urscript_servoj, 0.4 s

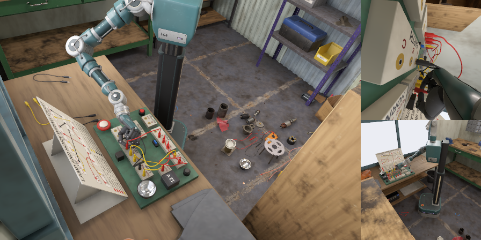R joints 37 45 -72 102 -16 -20 4, 577 -47 841, 87 -5 -50, 10 99 9, 0, tips 16 36 106, 19 56 108, 6 45 63, -10 43 56, -22 42 51. Torso joints 723. Base. Camera 1211 182 1791, -67 -3 -74, -19 97 14
servoj([0.6456, 0.7771, -1.2531, 1.7874, -0.2724, -0.3570, 0.0731])
rq_move(255)
set_thumb([0.016, 0.036, 0.106])
set_index([0.019, 0.056, 0.108])
set_middle([0.006, 0.045, 0.063])
set_ring([-0.010, 0.043, 0.056])
set_little([-0.022, 0.042, 0.051])
set_torso([0.723])
set_base([0.000, 0.000, 0.0000])

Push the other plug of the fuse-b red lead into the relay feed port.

servoj([0.6262, 0.7683, -1.2415, 1.7686, -0.2925, -0.3442, 0.0774])
rq_move(254)
set_thumb([0.020, 0.052, 0.097])
set_index([0.022, 0.042, 0.099])
set_ring([-0.011, 0.042, 0.056])
set_little([-0.021, 0.041, 0.052])
set_base([0.000, 0.000, 0.0004])
